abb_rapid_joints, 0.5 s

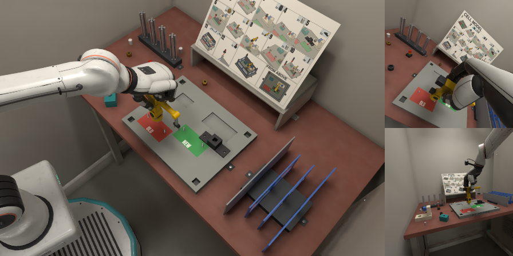R joints 0 -13 117 2 43 -32, 567 48 190, 5 0 -100, 97 22 5, 21, tips 22 45 176, 34 87 178, 9 87 177, -14 61 79, -31 60 73. Torso joints 425. Base. Camera 357 -501 956, 28 45 -85, 85 -52 0
MoveAbsJ [0.3,-12.7,117.1,1.7,43.0,-32.2], vmax, fine, tool0;
g_MoveTo 20.6;
Set_thumb [21.6,45.1,175.7];
Set_index [33.7,86.8,177.6];
Set_middle [8.7,87.2,177.1];
Set_ring [-14.1,60.9,79.5];
Set_little [-31.2,59.5,72.5];
Set_torso [424.7];
Set_base [0.0,0.0,0.0];

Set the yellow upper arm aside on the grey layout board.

MoveAbsJ [-14.4,-21.0,127.6,-12.8,39.5,-7.1], vmax, fine, tool0;
g_MoveTo 5.8;
Set_thumb [23.6,64.1,169.7];
Set_index [32.1,76.4,174.4];
Set_middle [8.9,79.5,174.2];
Set_ring [-14.3,61.3,79.1];
Set_little [-30.5,59.0,72.8];
